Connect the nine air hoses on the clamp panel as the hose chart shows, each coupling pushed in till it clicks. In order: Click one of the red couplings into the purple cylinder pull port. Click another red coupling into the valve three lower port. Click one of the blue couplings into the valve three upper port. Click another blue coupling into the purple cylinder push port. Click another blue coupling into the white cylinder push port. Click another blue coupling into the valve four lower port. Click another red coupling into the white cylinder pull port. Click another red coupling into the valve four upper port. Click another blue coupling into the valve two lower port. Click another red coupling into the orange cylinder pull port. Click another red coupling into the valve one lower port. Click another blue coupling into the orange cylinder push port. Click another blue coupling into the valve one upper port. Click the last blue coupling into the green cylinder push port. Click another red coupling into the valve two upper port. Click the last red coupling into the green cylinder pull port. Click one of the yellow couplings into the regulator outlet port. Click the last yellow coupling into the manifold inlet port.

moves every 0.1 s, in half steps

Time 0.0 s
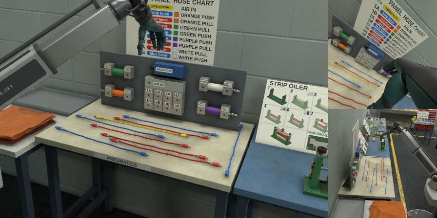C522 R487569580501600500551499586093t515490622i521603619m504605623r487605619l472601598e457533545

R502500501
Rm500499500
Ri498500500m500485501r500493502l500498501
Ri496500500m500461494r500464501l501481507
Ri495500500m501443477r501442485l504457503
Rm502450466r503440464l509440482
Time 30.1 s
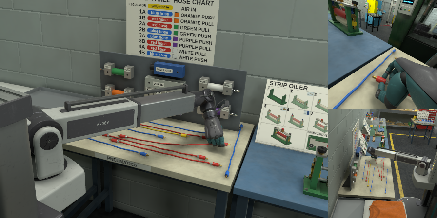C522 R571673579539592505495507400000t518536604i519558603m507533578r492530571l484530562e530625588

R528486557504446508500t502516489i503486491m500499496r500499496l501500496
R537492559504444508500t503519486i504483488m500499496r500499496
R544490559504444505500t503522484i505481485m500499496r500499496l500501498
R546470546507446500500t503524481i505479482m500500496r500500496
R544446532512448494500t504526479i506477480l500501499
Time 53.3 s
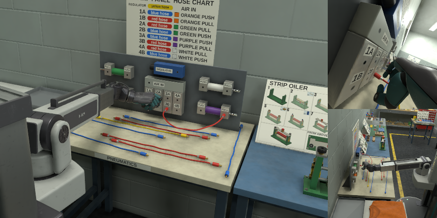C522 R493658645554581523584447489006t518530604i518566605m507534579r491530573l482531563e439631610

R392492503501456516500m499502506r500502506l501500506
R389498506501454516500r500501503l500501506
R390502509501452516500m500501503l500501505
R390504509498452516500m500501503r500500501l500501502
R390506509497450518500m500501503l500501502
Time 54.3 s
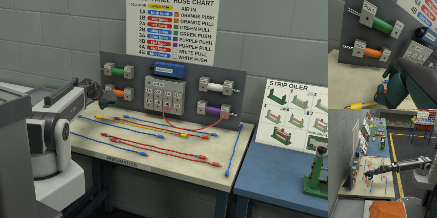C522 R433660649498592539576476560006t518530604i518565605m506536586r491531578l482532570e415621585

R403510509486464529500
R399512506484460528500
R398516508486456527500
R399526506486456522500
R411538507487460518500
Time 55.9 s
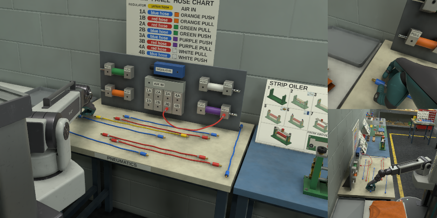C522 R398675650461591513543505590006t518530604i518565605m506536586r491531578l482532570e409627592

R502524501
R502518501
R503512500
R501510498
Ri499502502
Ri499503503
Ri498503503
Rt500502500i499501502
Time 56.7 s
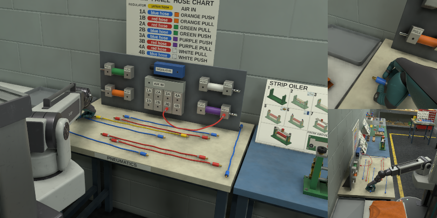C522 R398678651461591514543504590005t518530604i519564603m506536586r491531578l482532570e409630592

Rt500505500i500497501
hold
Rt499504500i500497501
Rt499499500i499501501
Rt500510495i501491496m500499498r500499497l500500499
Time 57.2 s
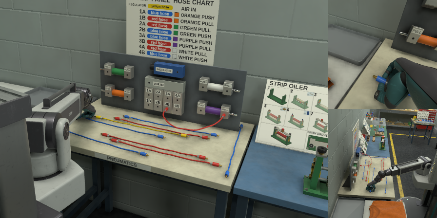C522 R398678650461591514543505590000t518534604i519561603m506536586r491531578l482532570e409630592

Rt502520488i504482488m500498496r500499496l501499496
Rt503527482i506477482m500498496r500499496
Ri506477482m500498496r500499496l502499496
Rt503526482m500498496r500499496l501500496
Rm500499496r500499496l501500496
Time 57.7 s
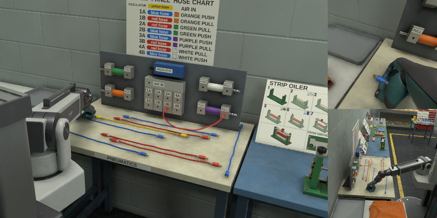C522 R398679650461591513543505590000t519536603i519559602m506533581r492530573l483531564e409630592

Rt503526481m500499496r500499496l501499496
Rm500499496r500499496l501500496
R504502501m500499496r500499496
R510482500500500497500m500499496r500499496l500500497
R524458498500504493500i506477481m500500496r500500496l500500498
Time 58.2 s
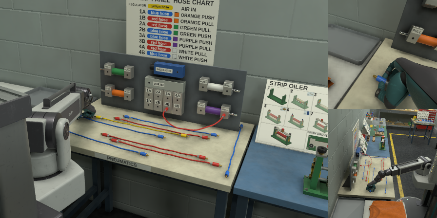C522 R399677650461591513543505590000t519537603i519559603m507532574r492528568l484531558e409629592

R550434489501508486500t503524482i506477482r500500496
R577424482502514477500t502520485i505480485m500500497r500500496l500500498
R598424477503518472500t502517489i504483489m500500497r500500496
R606432476502520470500t502520486i505481486
R608440477499522470500t502522483i505479483l500500501
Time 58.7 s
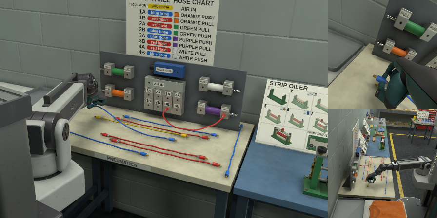C522 R416661646479596518552496585000t519536604i519559603m507532570r492528564l483531555e415614586

R605446477500524473500t503525481i506477480r500501499
R604452479500524476500t503525480i506476479l501500502
R601458479501524478500
R601462479503526485500m500501500
R604466479505528489500
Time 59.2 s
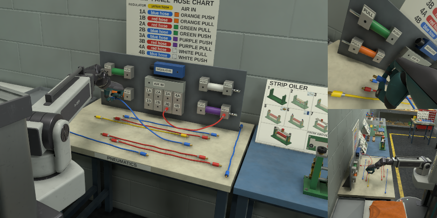C522 R446647640504598521568482571000t518537603i519559603m507532569r492529564l483531556e424606583

R598474480511530495500
R595482482516532499500
R588492484518534498500
R583498488521538498500
R580504489520544492500
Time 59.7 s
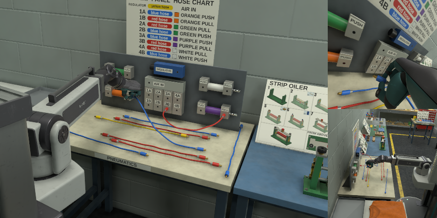C522 R470643636513594531585473546000t518537604i519559603m507533570r492529564l483531556e435606580

R579506490519548487500
R577510492516552482500
R578512495512552479500
R578512497509554477500
R576512503506552475500
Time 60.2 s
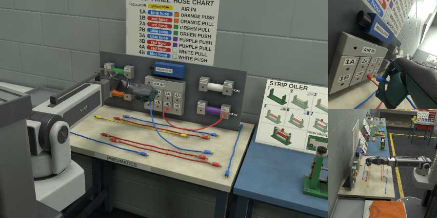C522 R491645634540586532590457501000t518537604i519559603m507533570r492529564l483531556e439615590

R574514514502550474500
R568514522498544479500
R555514530498532486500
R540512534497518490500t504524482i506477481
R522508524499510494500t503520486i505480485m500499499r499500498l500500499
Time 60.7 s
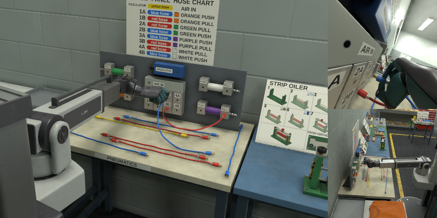C522 R506647638560578516579444474000t518537604i519559603m507533570r492529564l483531556e447624611

R509504509t502516489i504484488m500499498r499499497l500500498
Rt501512493i503487492l500500499
Rt501511493m501500500r500500499l501500501
R502500501i503487492m500501501
R503502507500498500500
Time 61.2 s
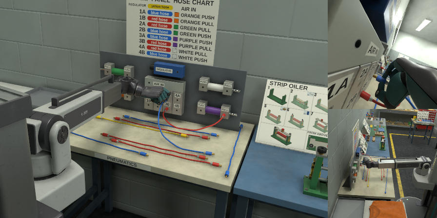C522 R508648640562577514577443472000t519536604i519560604m507532569r492528562l483531555e448625613

R503504510
R503504510
R504502508
R505500506
R505500506
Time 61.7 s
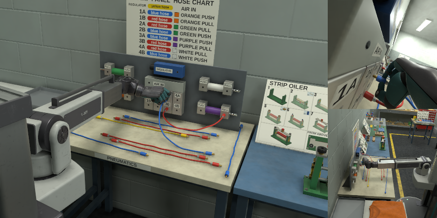C522 R508649643562577514577443473000t519536604i519559603m507532569r492528562l483531555e448625615

R504500508
R504502508
R506502509t501513492i503486491r499501500l501500502
R506502512t502516490i504484488m500500501
R505502514t503519488i505481486
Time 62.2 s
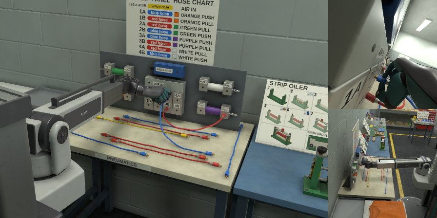C522 R509649644562577515577443472000t518536603i519559603m507532569r492529563l483531556e449626617

R505504514t503521486i505479484r500500499l500500501
Rt504524484i506478482
Rt505526481i506476479
Rl501500501
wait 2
R503504512
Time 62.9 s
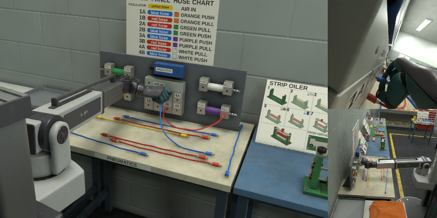C522 R509649645562577515577443472000t517537603i519559603m507532570r492529564l483531556e449626617

R505504516
R506506519
R505506521
R504506518
R503506520
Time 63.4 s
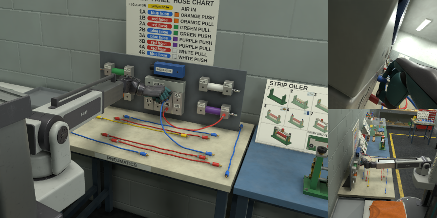C522 R509649646562577515577443472000t517537603i519559603m507532570r492529564l483531556e449626619

hold
hold
R503506510
R502504504
R501504498
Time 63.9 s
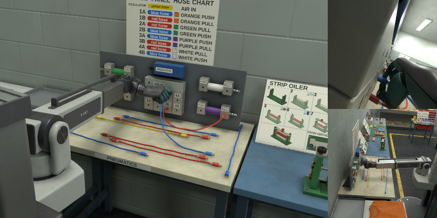C522 R509649646562577515577443472000t516537603i519560603m507532570r492529564l483531556e449626619

R499502494
hold
R500502497
hold
hold
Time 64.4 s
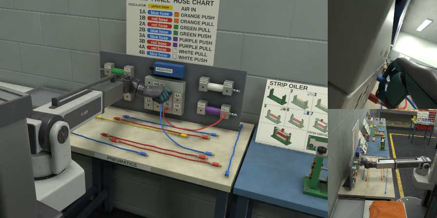C522 R509649646562577515577443473000t518537603i519560603m507532570r492529564l483531556e449626618

R501502498t501514491i502486491
R502502501t499500500i500501500r500500499l501500500
Rt500499500r500500501l499500500
Rr499500500l500500501
Rt500499500i499499500r500500499l500500501
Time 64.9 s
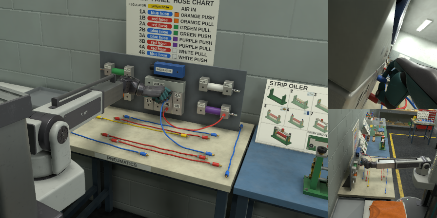C522 R509649646562577514577443473000t518536604i519562604m507532570r492529564l482531556e449626618

R500498497t500498500i500500499r500500499l501500500
R486486492502502501500t500495501i499503500
R468472482502504504500t501495501
R443472466507512510500t500497499m500500502r500500501l500500502
R428484450511522515500t500499499m500501508r500500503l500499505
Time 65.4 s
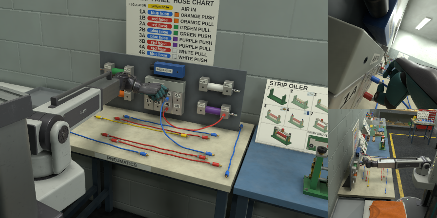C522 R504645643561578514578445470003t518531604i518565604m507532570r492529564l483531556e444621616

R443502432514532518500i500500501m500502509r499501509l500501507
R474514417516540522500m500501505l500501510
R512520405516542522500t500500501m500500506
R543518403514542518500m499501506r500501503l500501504
R562514407512542514500r500501503l500501502
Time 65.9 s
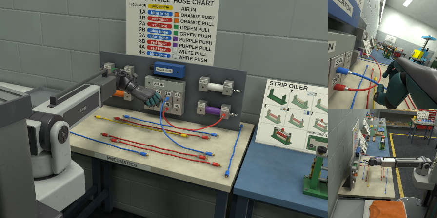C522 R498648621550586509570465438004t518530604i518565605m507533582r492530574l482531567e444616606

R574510408511540513500m500501503r500501503l500501502
R578510413510538510500m500501502r500501503l500501503
R581510415510536510500m500501502
R581512418511536508500l500500502
R585512421511536508500m500502502
